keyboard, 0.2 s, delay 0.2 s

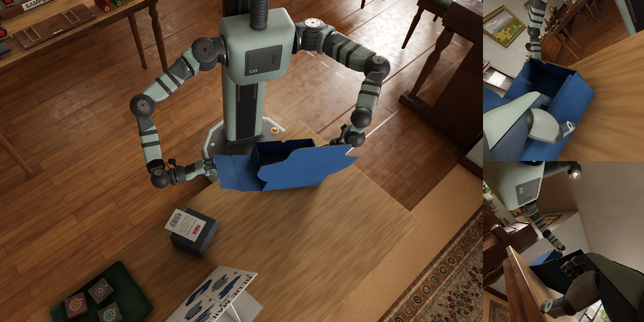R -80 1192 733, 81 56 18, 54 -83 12, 58, tips 13 4 105, 17 75 105, 3 75 106, -11 75 102. L 291 1210 776, -6 100 -1, 100 6 3, 3, tips 14 -33 103, 17 -50 104, 4 -48 102, -10 -48 99. Base. Camera 2017, 1 84 54, 100 -1 0

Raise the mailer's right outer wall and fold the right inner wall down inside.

R> d15 r13 s5 L> x3
